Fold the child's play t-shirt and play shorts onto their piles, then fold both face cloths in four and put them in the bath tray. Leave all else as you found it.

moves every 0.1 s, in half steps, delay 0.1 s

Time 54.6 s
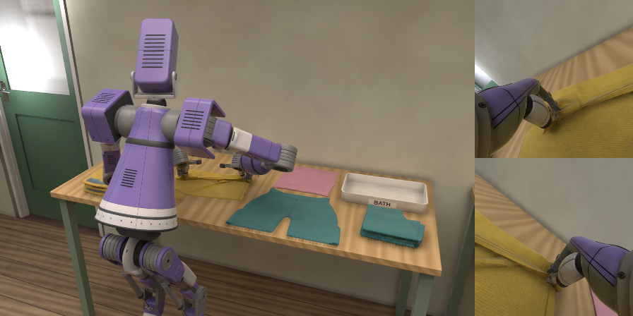C523 R504713686508596527524472593000t514537625i521550625m504548626r488548622e537647593 L433713692497597523513523403000t516452621i523442626m503446625r488451622e364685646

R498500491478500505500t501504499i500506501m500505500r500504500 L500502487482500497500t499512503i498501499m500496500r500493500
R497500487478500505500t502498499i500510499m500510500r500508500 L500502482485500497500t499518503i499495499m500491500r500491500
R494500481481500506500t501501499i500507498m500502500r500503500 L502500477486500499500t500507501i500498500m500498500r500496500
R493498474487500503500t501494500i500515498m500506500r500507500 L502498472489500499500t500508500i500493500m500493500r500492500
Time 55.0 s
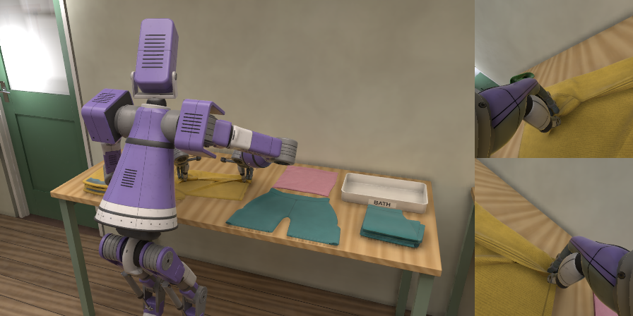C523 R504713684504599511525488596002t515538624i521555627m504556625r488555621e538643596 L433713688499600509513509401010t515465624i521441625m504440625r488441622e365686646

R494494471489500502500t500490500i500511499m500509500r500510500 L504496468493500498500t500509500i500490500m500491500r500490500
R492488470491500502500t500485501i500511501m500513500r500510500 L504490468494500500500t500508500i500491500
R492482470491500502500t500489500r500511500 L501482470493500501500
R497478479496498501500 L499478480492506499500e500496506
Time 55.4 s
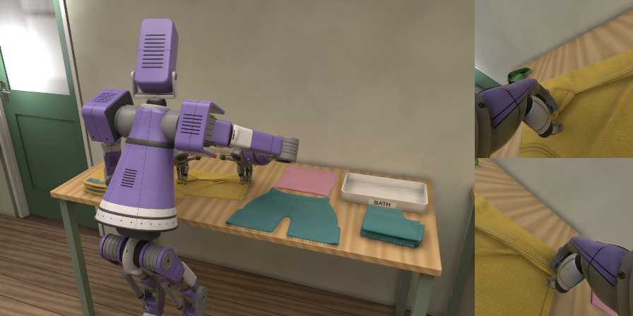C523 R502712677501600502525497597024t515528624i521568625m504566625r488565621e539641594 L434712681500600502513502401031t515476624i521431625m504430625r488430622e366687644

R503474485497496500500 L498476489493512498500
R504468486498496501500 L493470492494516500500
R504464480500496500500 L491464492493518501500
R505464475 L491464489490520501500
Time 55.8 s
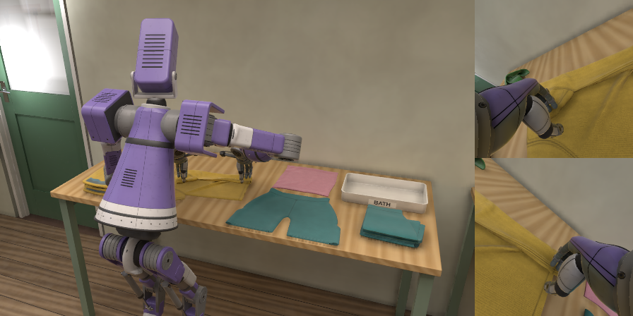C523 R502706673501600500523500597034t515522624i521571625m504571625r488572621e541637591 L433706678501600497505497400034t515478624i521429625m504429625r488428622e365686645

R504464470 L490466488490522501500e486486523
R504464468 L487466490490524501500e474468549
R502470469 L485468492493520501500e465454567
R502478472 L485474492493516501500e471460549
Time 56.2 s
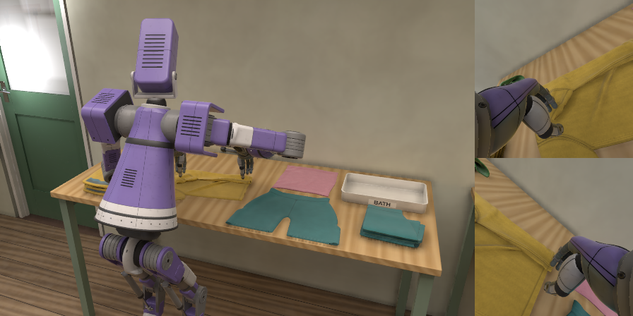C523 R503698666501600500522499598034t515522624i521571625m504571625r488572621e543632584 L431699675499600490489490401034t515478624i521429625m504429625r488428622e361682651

R502482477 L486480493493514501500
R500490487 L492490497496508501500
L497498500
hold
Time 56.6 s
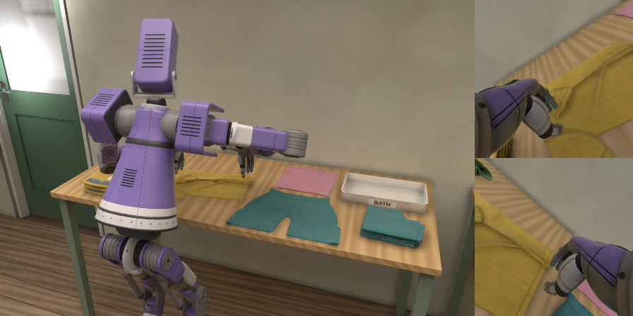C523 R503694662501600500522500598034t515522624i521571625m504571625r488572621e544629579 L428694673497599487479486403034t515478624i521429625m504429625r488428622e356676658

R501500502
B499500500
B491500500
B476500500
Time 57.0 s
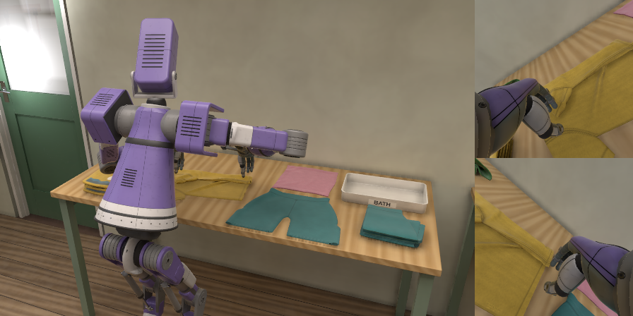C523 R503694662501600500522500598034t515522624i521571625m504571625r488572621e544629579 L428694673497599486479486403034t515478624i521429625m504429625r488428622e356676658

B461500500
B451500500
B448500500
B451499500
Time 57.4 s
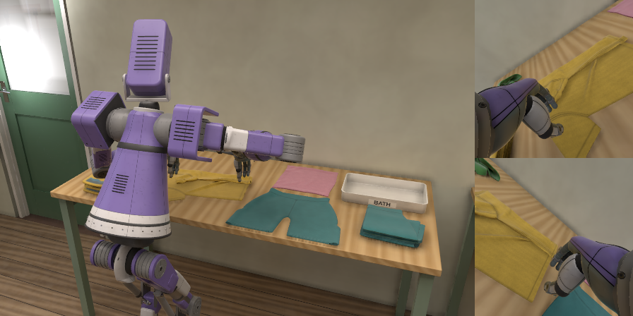C523 R498694648501600500522500598034t515522624i521571625m504571625r488572621e538629566 L423694660497599486479486403034t515478624i521429625m504429625r488428622e351676644

L501500502 B462499499
B478500499
hold
hold
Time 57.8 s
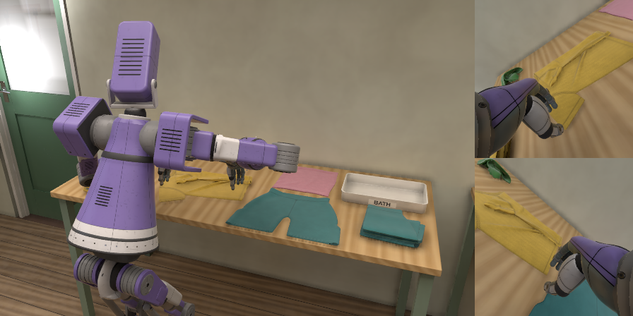C523 R491694631501600501522499598034t515522624i521571625m504571625r488572621e532629549 L416694642497599487479487403034t515478624i521429625m504429625r488428622e345676628

hold
hold
hold
hold
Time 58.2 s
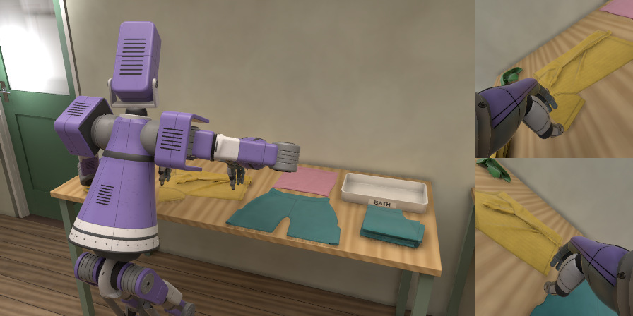C523 R492694632501600500522500598034t515522624i521571625m504571625r488572621e532629550 L417694644497599486479486403034t515478624i521429625m504429625r488428622e345676629

hold
hold
hold
R502504511i500499500r500499500 L505500503504494499500e501486520
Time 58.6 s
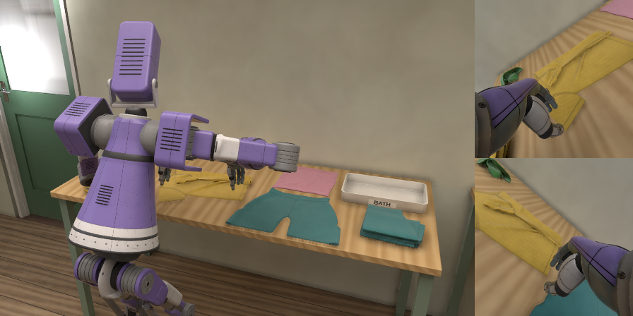C523 R492694632501600500522500598034t515522624i521571625m504571625r488572621e532629550 L417694644497599486479486403034t515478624i521429625m504429625r488428622e345676629

R502508527503502500500t500501500 L511502509507486499500e504468541
R502512536m500499500 L515506514510480499500e509458553
R501516538503502500500t499500500m500499500r500499500 L516510513511480498500r500499500e514456554
R501520538503502500500t500504499i500497499m500498499 L515516514511480498500e519458550
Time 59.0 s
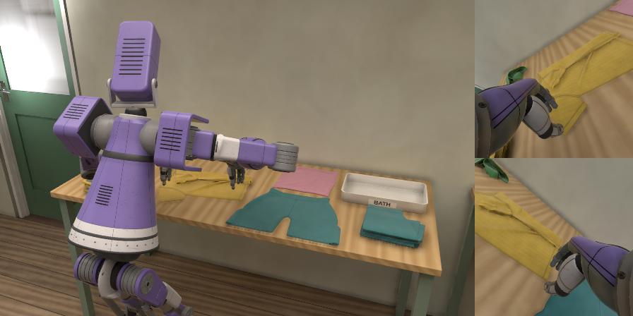C523 R492696637501600501523499597033t515523624i521571625m504571625r488571621e532631554 L419695646499600491488491401034t515478624i521429625m504429625r488428622e346670636

R503522537504502499500t500501500i500499500m500499500r500499500 L515520514510480499500e527462543
R505526533t500504500i500497500m500499500 L515524514510480499500e526476527
R504532529503502500500t501508498i500495499m500498499 L513528512509484498500e522492510
R501532520t500499500i500501500m500500501 L509532508506488500500e514504501
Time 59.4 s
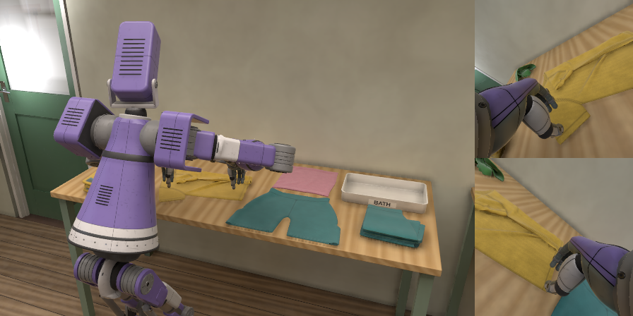C523 R493701645501600503524497597029t515525624i521569625m504570625r488570621e530635560 L422699649500600500503500400034t515478624i521429625m504429625r488427622e351663645

R501532510m500501500 L505532503503492500500
R500532503m500501501 L503532503
R500532500 L500534500
R500528500 L500534500
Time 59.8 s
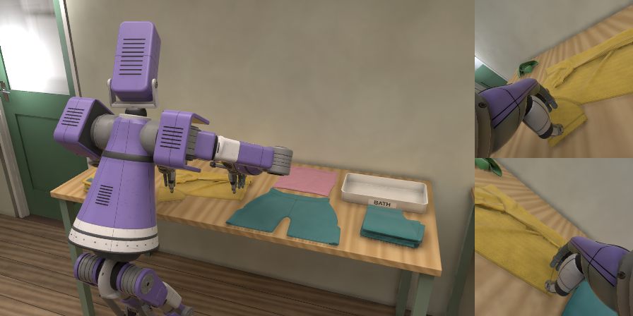C523 R493708648501600504525496597029t515525624i521569625m504570625r488570621e528639563 L423707651500600503510503401034t515478624i521429625m504429625r488427622e353665644

R499524498 L500532500
R499516498 L500520500
L499508498
hold
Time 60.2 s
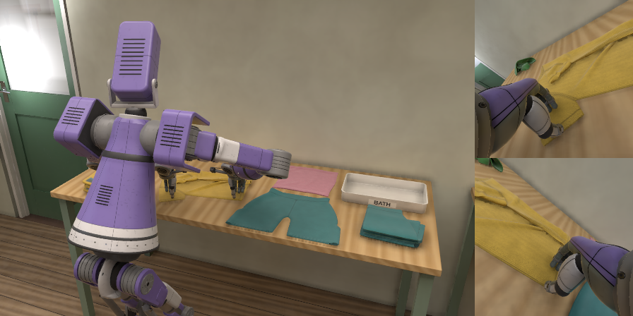C523 R493713648501600504525496597030t515524624i521570625m504570626r488570621e527641563 L423713651500600503510503401034t515478624i521429625m504429625r488427622e353667642

hold
R501508502 L501506504
R501516504 L501514507
R498518504 L500516506
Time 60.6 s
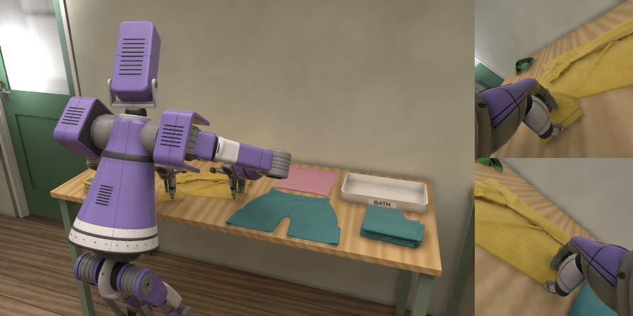C523 R493714648501600504525496597030t515524624i521570625m504570626r488570621e527641563 L423714651500600503510503401034t515478624i521429625m504429625r488427622e352667642

R498514501 L498514501
R500508500 L500508500
hold
Rt500500501
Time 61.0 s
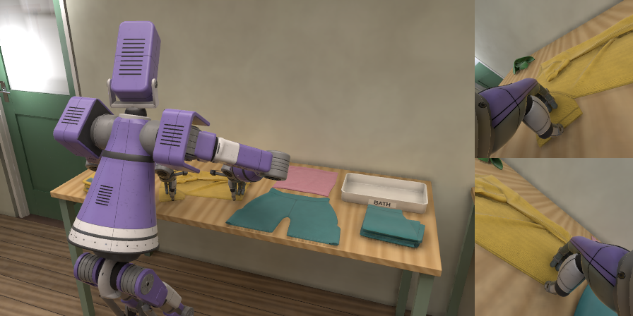C523 R493716649501600504525496597030t515524624i521570625m504569625r488570621e527643564 L423716651500600503510503401034t515478624i521429625m504429625r488427622e352667641

L500502500501500502500
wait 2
R500506500t500502500i500498500m500498500r500498500 L500504503t500498500i500502500m500502500r500503500
R500506503t500507498i500497499m500498499r500494500 Lt501494499m500501500r500506500
Rt501513497i500494499m500496499r500494500 L500504506t501488497i500506499m500503499
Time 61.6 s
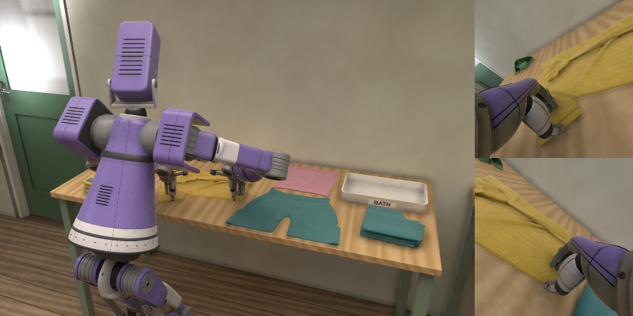C523 R493716649501600504525496597030t515524625i521569625m504569626r488570621e527643564 L423716651500600503510503401034t515478624i521429625m504429625r488428622e352667641

R501506504t502519495i500491498m500495498 L498506507t502482496i500508498m500504499r500504500
R501506504r500498500 L498504507i500508498m500504499r500502500
R500504503i500494499m500496500r500498500 L498502504t501491498m500504500r500502500
R501502502t500504499m500497500r500497500 L501502504t500495499i500504500m500503500r500503500
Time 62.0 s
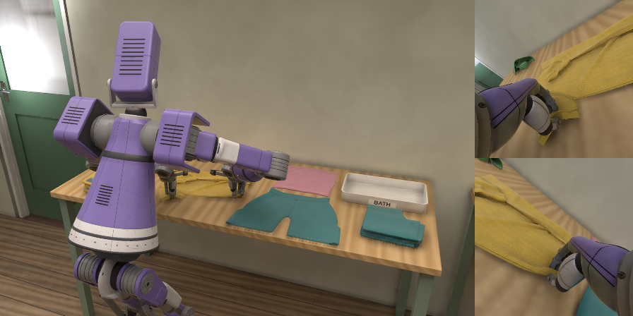C523 R493717650501600504525496597006t516541620i521561624m504564623r488564621e526643565 L423717653500600503510503401012t516462621i521437623m504433624r488434622e352667641

R501502502i500497499r500497500 L501500504i500504500m500503500r500504500
R503502503t500503500i500497500m500498500r500497500 L500500506t500497500i500504500m500503500
R503502503t500503499i500496499m500498500 L498500507t500497499i500504499m500503500r500503500
Rt500504499m500498500r500498500 L500500506t500496499i500504499m500503500r500503500e498492507
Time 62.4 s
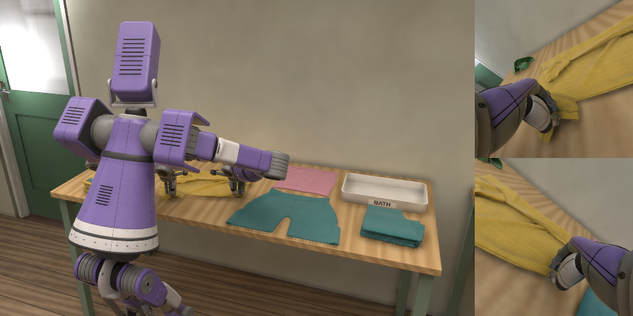C523 R493717650501600504525496597001t517544620i521559623m504561623r488561621e526643565 L423717654500600503510503401003t516458620i521441623m504437624r488438622e352667642

R501504502t500505499i500496499m500498500r500498500 Lt500495499m500503500r500503500
L500502503i500504499
Ri500495499m500498500r500498500 Lt500495499m500502500r500502500
Rt500506498m500498500 Lt500494498i499506499m500502500r500502500
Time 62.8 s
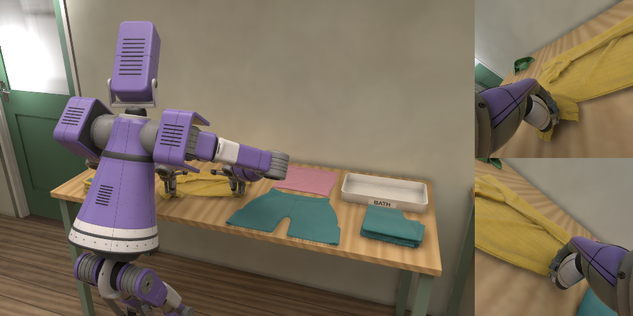C523 R493717651501600504525496597000t517544621i521558624m504559624r488558621e526643565 L423717654500600503510503401000t517457621i521442624m504441624r488441622e352666643

Rr500498500 Lr500502500
Ri499494499m500498500 Lm500502500r500502500
Ri499494498 L500502500t500493498i500507498m500503500r500502500
Rt500507497m500497499r500499500
Rt500508497i500494498r500499500 Lt500492497r500502500
Lt500491497i500508498m500503499
hold
Rr500499500 Lr500501500
Ri500493498 Lt500490496i499509497m501503499r500501500
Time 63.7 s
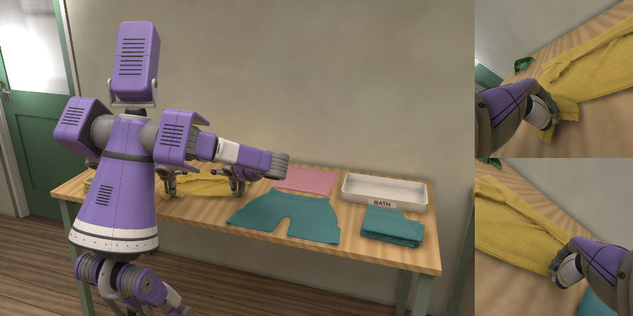C523 R493717651501600504525495597000t516544621i521557624m504556624r488555621e526643565 L423716654500600503510503401000t516457622i521443625m504444624r488446622e351666643

hold
Lr500501500
Lm500503499
hold
R500504500 L500500500
R500498500 L498490501
R500492500 L500480503499504498500
R500486500 L501472507499506498500
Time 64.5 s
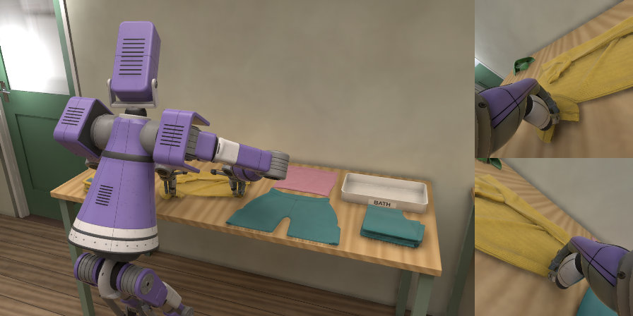C523 R493716651501600504525496597000t516544621i521557625m504556624r488554621e526643565 L423716654500600503510503401000t516457622i521443625m504445624r488447622e351666643

R500482500497500500500t500509497 L502470509
R503482500m500498500 L502470511498504501500
R504482502497500500500 L502468511497508500500
R501482502496500501500i499492497m501497499r500499500e505484506 L502468514497508500500
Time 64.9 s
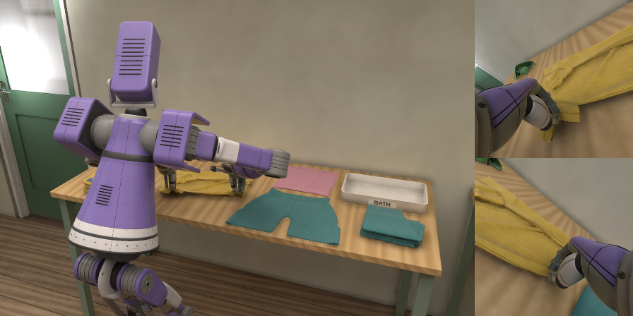C523 R494713651501600503525497597000t516544622i521557625m504556624r488554621e527641565 L423709656500600502506502400000t516457622i521443625m504445624r488447622e350663645

R500482503e504482507 L504468517496508501500
R501482504496500501500 L506470519496510501500
R502484506494500502500t501509496 L505470524494512500500
R502484511494500502500 L506472529494512500500
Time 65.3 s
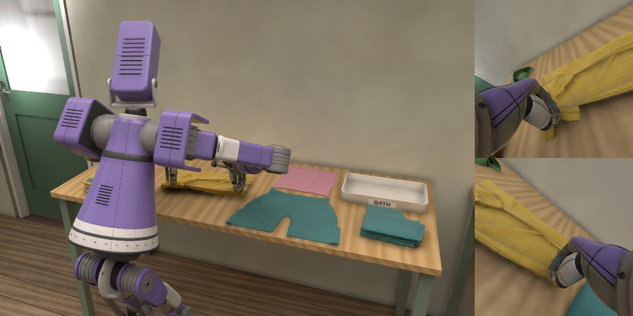C523 R494709651501600500525500597000t516544622i521558625m505556624r488553621e528638567 L424702660500600500499500400000t516457622i521443625m504445624r488447622e349658648

R503480516493500501500 L509468535494512500500e494468521
R504484517491500502500 L510472539492514499500
R505486522490500503500 L509474545490516501500
R505486524490500503500 L512478545490516501500
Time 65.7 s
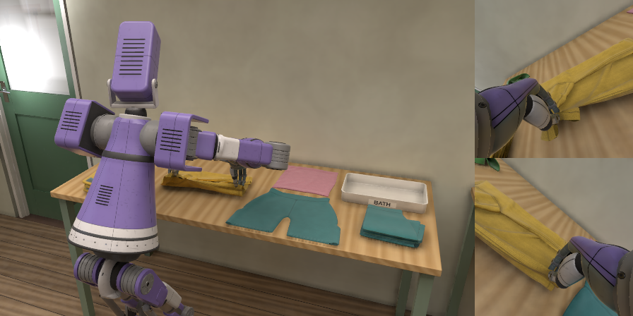C523 R495705654499600495525505597000t516544622i521558625m505555624r488553621e527636570 L426696667500600494489494401000t516457622i521443625m504445624r488447622e348652651

R507488526491500502500 L514484546490516501500
R505494522490500501500 L512490542491516502500
R506498519490500501500 L511496538491516502500
R504502520491500502500 L511502538491516502500
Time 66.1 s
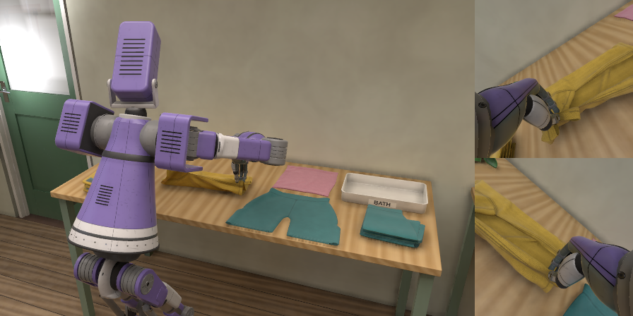C523 R496703659497599487525513596000t516544622i521558625m505555624r488553621e526634576 L428692677497599487477486404000t516457622i521443625m504445624r488447622e348648654

R506502519491500502500 L511508538490514503500
R506504519491500502500 L511510538490514503500
R504506517491500502500 L510512533491514502500
R505506515491500502500 L509516532491512502500
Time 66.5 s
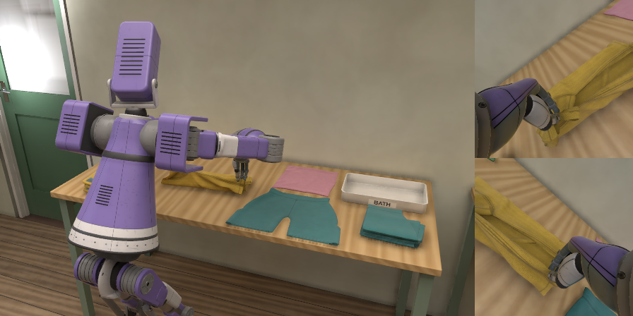C523 R497703663495598480524520595000t516544622i521558625m505555624r488553621e523634582 L431693685493598480467478408000t516457622i521443625m504445624r488447622e352646656

R505506515491500502500 L508518530491512502500
R505508515493500504500 L508520528493512504500
R503508513494500502500 L508522528493512504500
R502510511493500501500 L508524525494512502500e525494505
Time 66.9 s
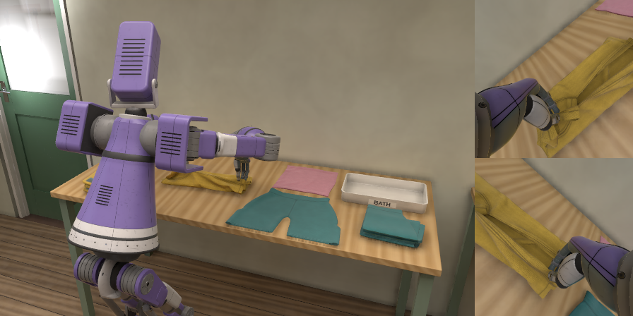C523 R498705666493596474524527593000t516544622i521558625m505555624r488553621e521635586 L432697691488596474459471414000t516457622i521443625m504445624r488447622e357645657

R501512510493500501500 L504526523495510504500
R502514509493500501500 L504526523497508503500
R504516507 L505528522497508503500
R502516509496500501500 L506528516497508503500
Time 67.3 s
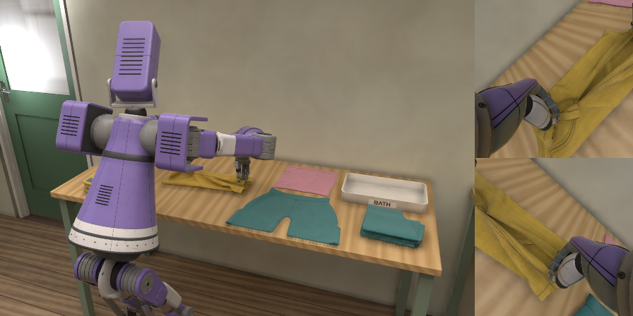C523 R498707668492594468523533591000t516544622i521558625m505555624r488553621e518636591 L433703696483594471453466419000t516457622i521443625m504445624r488447622e362645657

R501516507494500502500 L505528515496508501500
R500516506496500501500 L502526514497506503500
R501514504497500500500 L503520513498506501500
R500508503e495496510
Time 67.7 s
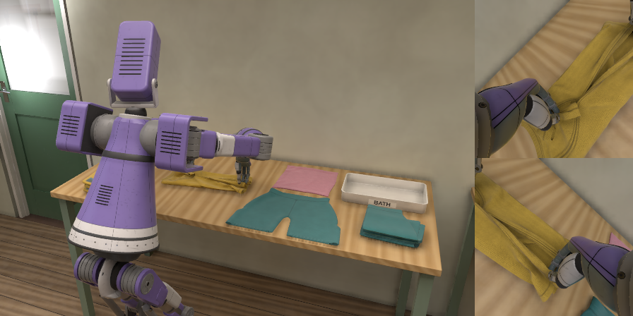C523 R498711670491593465523536590000t516544622i521558625m505555624r488553621e515637594 L434709700480593469449463423000t516457622i521443625m504445624r488447622e368646657

L501504502
R500500500
hold
hold
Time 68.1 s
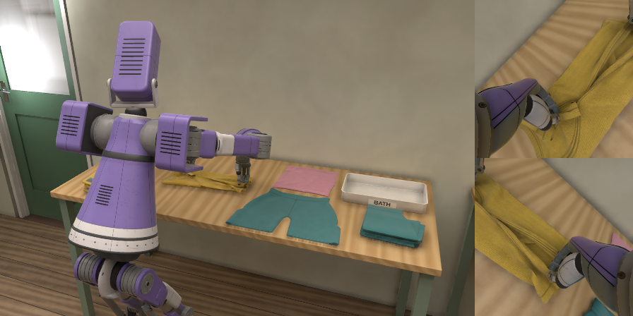C523 R498712670491593464523537590000t516544622i521558625m505555624r488553621e514637595 L434710701479593469447462424000t516457622i521443625m504445624r488447622e369646656

R500500500502500499500 L500500500502500499500
R500502500513500497500t500507498i500493498m500498500r500501500 L500502500512500492500t500492497i500508497m500501499
R500504500526500493500t500499500i500497499m499501500r500504500 L500504500524500485500t500499500i500503499m500498500r500496500
R501504502530500492500t499486502i500507500m499509501r500510500 L501506502527500482500t499512502i500493500m500490501r500488500
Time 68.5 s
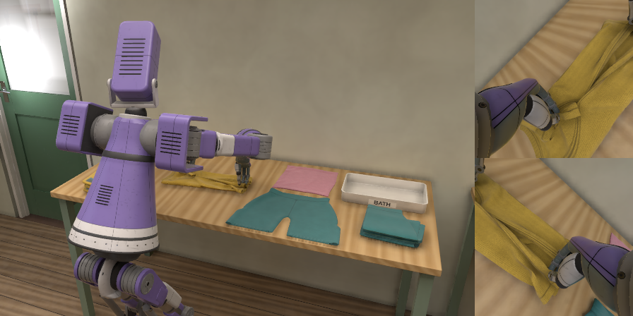C523 R498712670492594468523533592000t516544622i521558625m505555624r488553621e516637593 L435710701481594473446467422000t516457622i521443625m504445624r488447622e367647656

R502504506530500492500t499489502i500503500m500505501r500506500 L504504505526500481500t499510502i500497500m500495501r500493500
R502504511527500495500t499485502i500509501m500508501r500509500 L508502509521500485500t499515502i500491501m500492501r500491500
R503502513523500496500t500487501i500510501m500510501r500511500 L509502511518500487500t500513501i500489501m500490501r500490500
R504500517517500496500 L513500518515500490500m500491500
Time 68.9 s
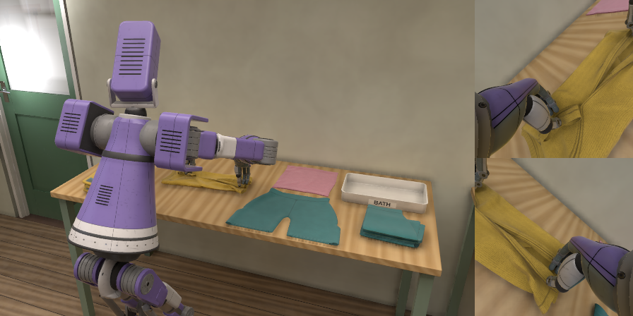C523 R499713672498599490524511596015t515532624i521562625m504562625r488562621e519639586 L436711703494599491444489418015t515468624i521438625m504438625r488438622e358651654

R505500522513500497500m500506500 L515502521511500491500i500495500r500494500
R507500526t500498500 L519500526
R507498526 L518496527e526490509
R507486526502500499500 L517484525e523484512
